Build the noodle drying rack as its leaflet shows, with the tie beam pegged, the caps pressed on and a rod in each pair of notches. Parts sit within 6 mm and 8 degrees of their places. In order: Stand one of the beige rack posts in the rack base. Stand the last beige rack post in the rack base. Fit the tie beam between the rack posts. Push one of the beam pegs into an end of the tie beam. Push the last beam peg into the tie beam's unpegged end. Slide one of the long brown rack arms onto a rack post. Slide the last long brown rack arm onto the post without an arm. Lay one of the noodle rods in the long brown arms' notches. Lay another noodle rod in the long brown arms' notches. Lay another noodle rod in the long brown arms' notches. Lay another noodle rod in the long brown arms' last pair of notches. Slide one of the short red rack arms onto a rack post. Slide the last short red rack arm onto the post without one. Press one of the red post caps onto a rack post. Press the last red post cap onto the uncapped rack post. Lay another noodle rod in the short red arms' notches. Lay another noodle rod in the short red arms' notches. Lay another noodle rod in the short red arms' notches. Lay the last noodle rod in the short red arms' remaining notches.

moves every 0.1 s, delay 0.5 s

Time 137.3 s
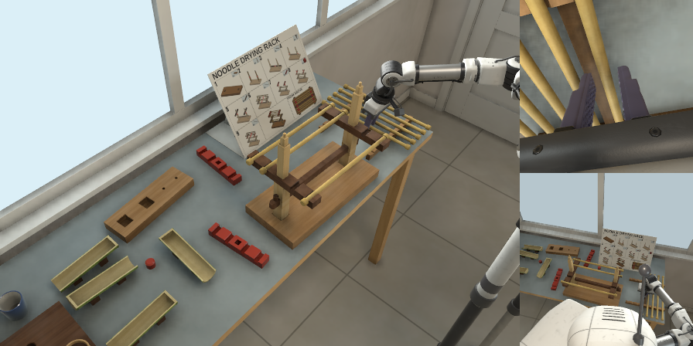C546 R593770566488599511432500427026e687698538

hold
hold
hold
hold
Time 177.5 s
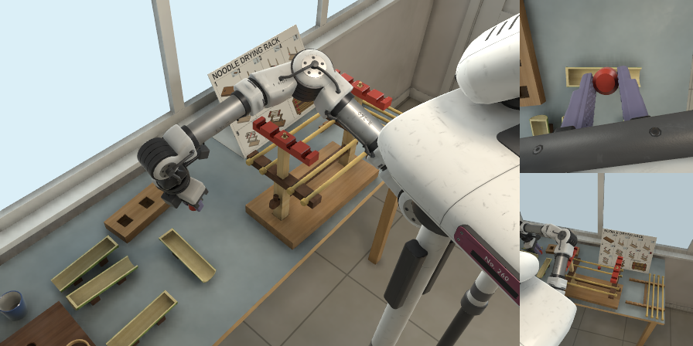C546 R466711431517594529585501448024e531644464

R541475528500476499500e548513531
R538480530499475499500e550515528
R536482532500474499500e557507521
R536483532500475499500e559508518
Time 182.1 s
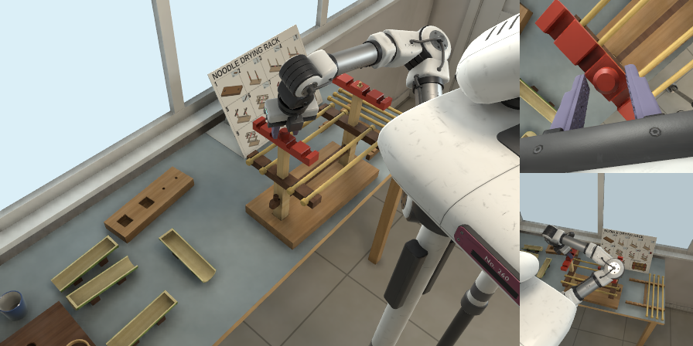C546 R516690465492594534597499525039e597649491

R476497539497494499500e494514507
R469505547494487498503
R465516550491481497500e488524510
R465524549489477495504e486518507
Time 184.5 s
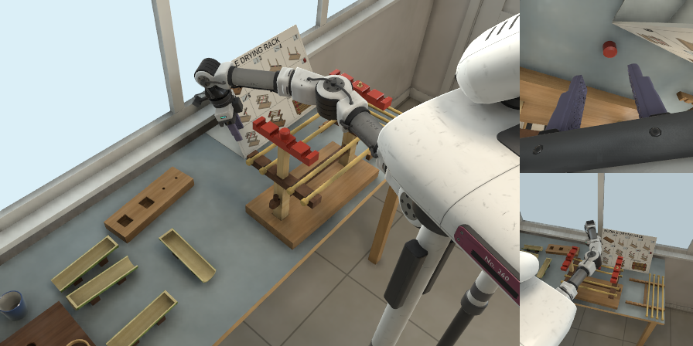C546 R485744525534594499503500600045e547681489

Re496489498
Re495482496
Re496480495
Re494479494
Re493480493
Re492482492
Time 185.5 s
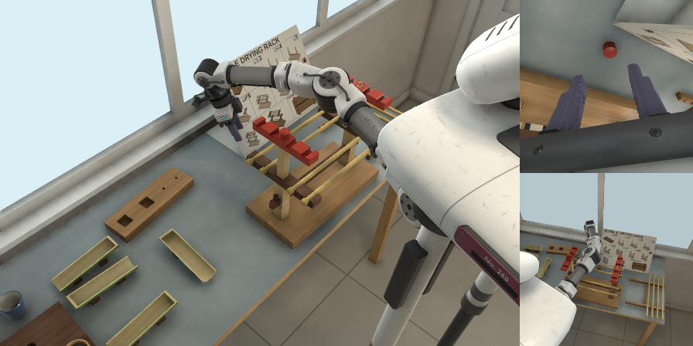C546 R485744525534594499503500600045e544671486

hold
hold
R504508501
R509518501e510510509
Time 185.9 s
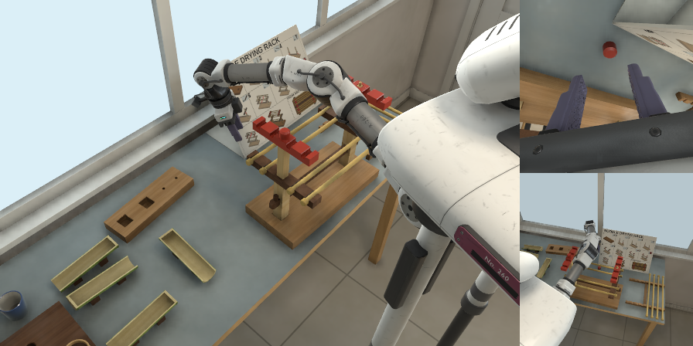C546 R485744525534594499503500600045e541665483

R515531502e519521516
R520539503e524527519
R523544503e523526517
R524543502500500500494e519518512
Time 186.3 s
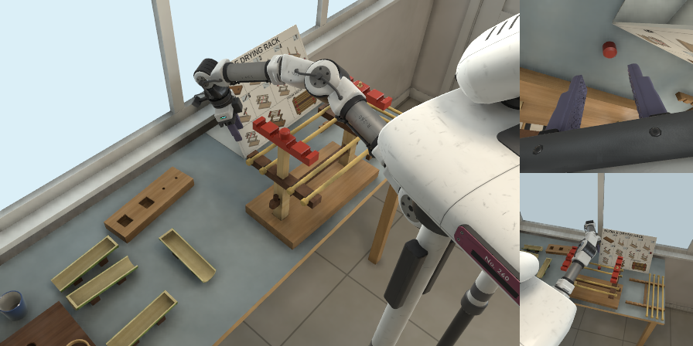C546 R485744525534594499503500600045e541665483

R520538500
R516531499
R511523498499500500504
R508515499
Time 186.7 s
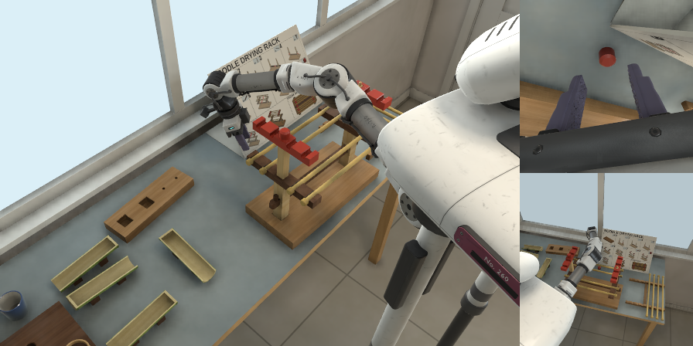C546 R493759526534594499503500600045e549674489

R504508500
hold
R500500500
R500500500501500501460
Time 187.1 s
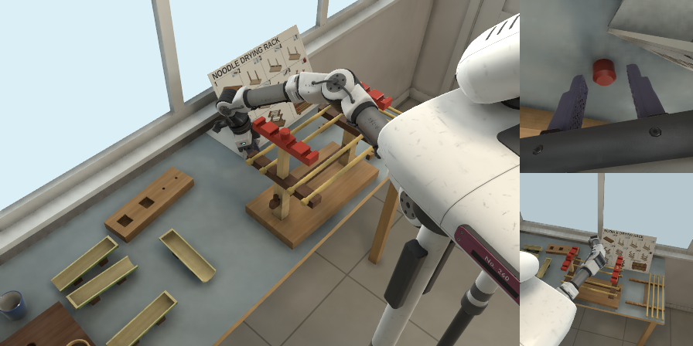C546 R499772526535594499503500600039e553679492

hold
R500500500500500500500
hold
hold
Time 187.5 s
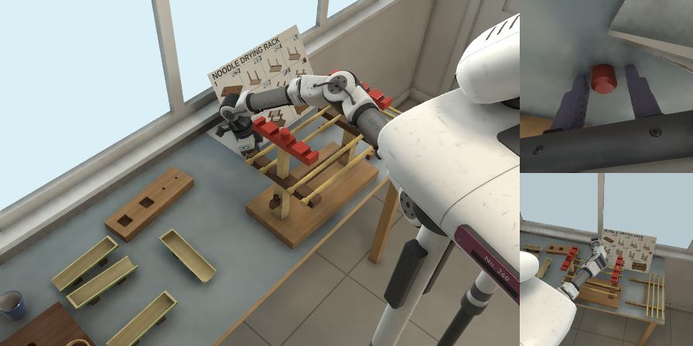C546 R501774526535594498503501600039e554680492

hold
R500490500
R502479500
R505468500
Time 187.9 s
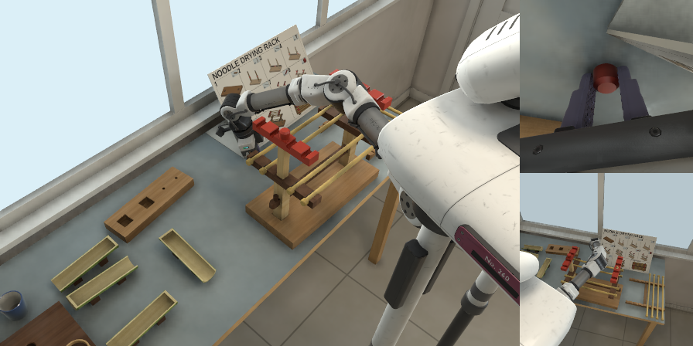C546 R501774526534594499503500600025e554680492

R511462499
R520452497
R529444495e540463504
R535439495499498500500e548465503
R537439495499494499500e550470501
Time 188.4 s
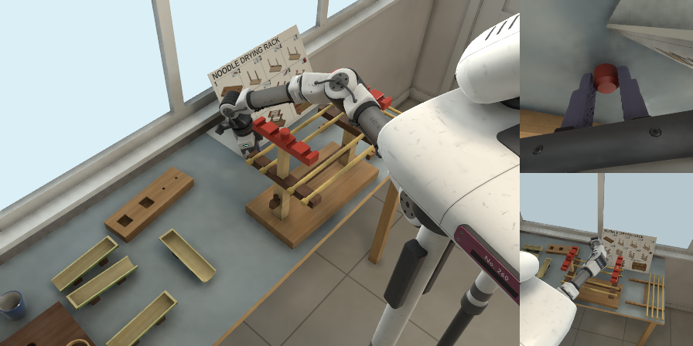C546 R501769526534594499503500600025e557675493

R537439495499488499500e551474498
R537439495500482499500e551476495
R537439494500477500500e552480493
R536439493500474499500e551484491
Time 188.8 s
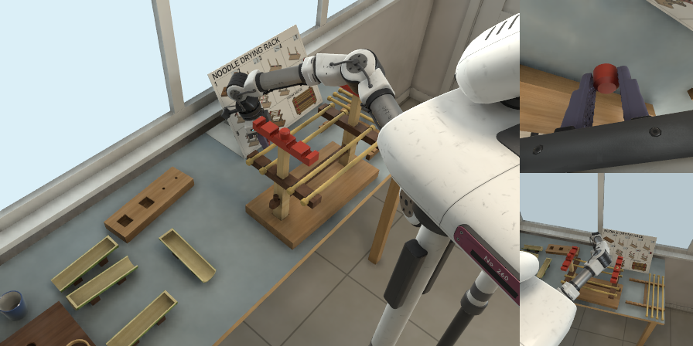C546 R510749525534594499502500600025e571661494

R537442494499473499500e550488489
R539443496499473499500e549483483
R543444497500475499500
R546445495500477499500
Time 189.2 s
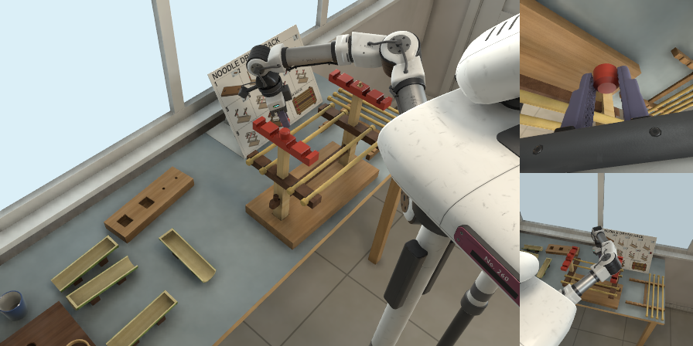C546 R524725523533594506483500599025e592650492

R549450494500482500500
R550457495499487500500
R547471496499493499500
R541484498
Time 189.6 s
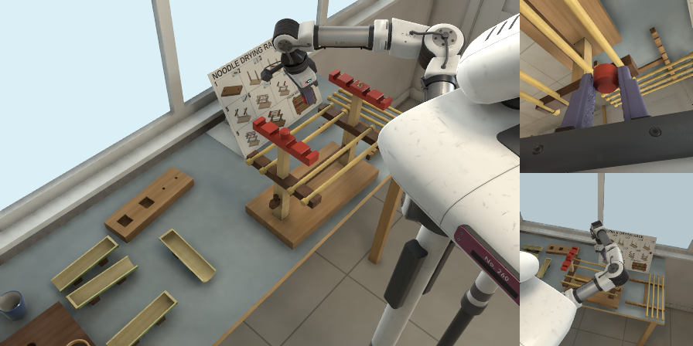C546 R539701520529594517449500586025e612643486

R529497499
R518506501500500500500
R508514501
R503517500
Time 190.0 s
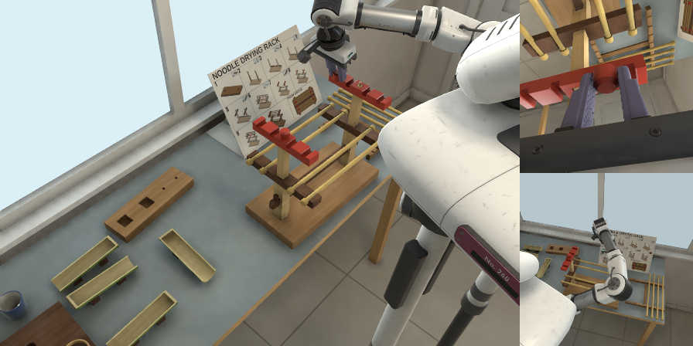C546 R558682518524594524431500572025e631638474

R500512499
hold
R500501500
hold
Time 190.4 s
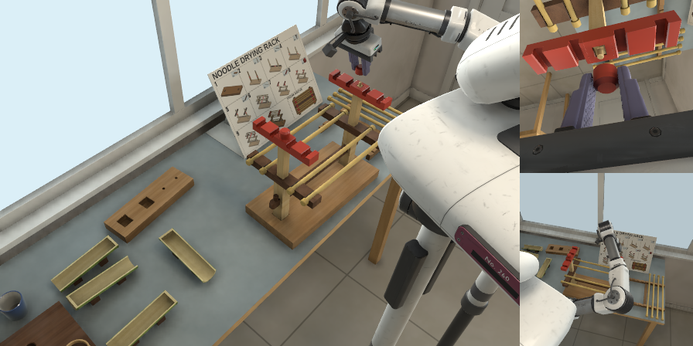C546 R569682518525594524430500571025e638640470

hold
R500504500
R501509499
R501512499
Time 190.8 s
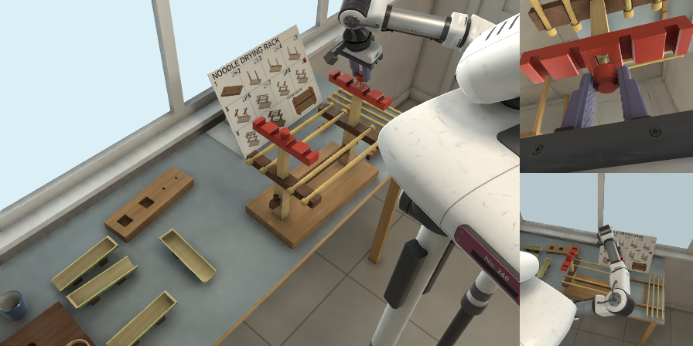C546 R569686518525594524430500571025e638641471

R501511500
R501509500
R500508500
hold
hold
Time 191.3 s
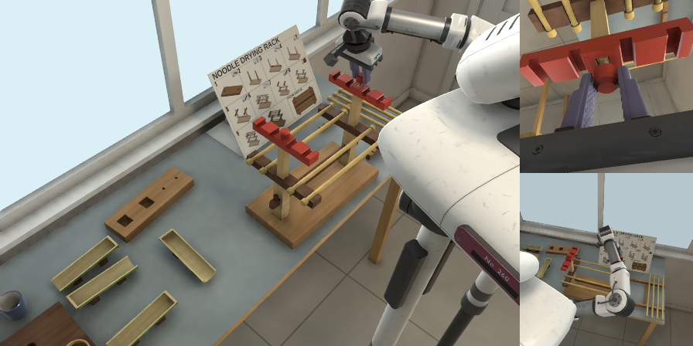C546 R570688518525594524430500571025e639642471

hold
R500501500
R500498500
R500497500
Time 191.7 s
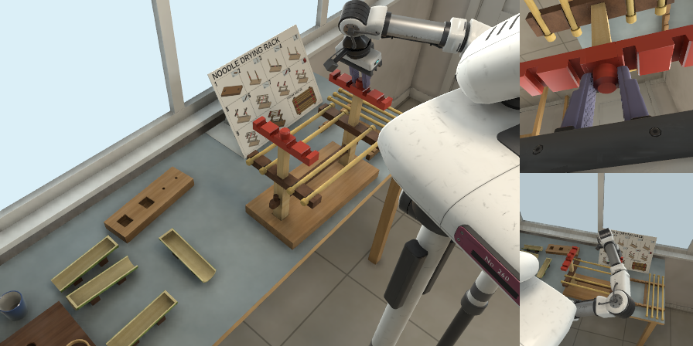C546 R570691518525594525430500571025e639643471

hold
hold
hold
hold
R500499500
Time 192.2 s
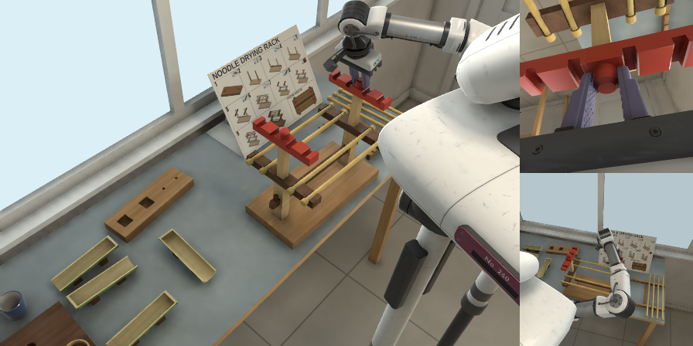C546 R570691518525594524430500571025e639643471

R500500500500500500515
hold
R500500500
hold
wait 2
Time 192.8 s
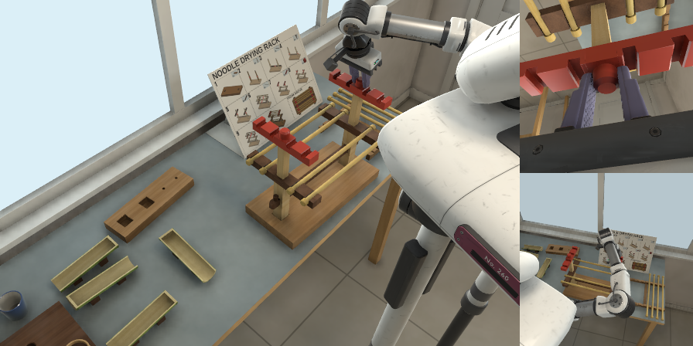C546 R570690518525594524430500571025e639643471

hold
hold
R497490498
R495481496
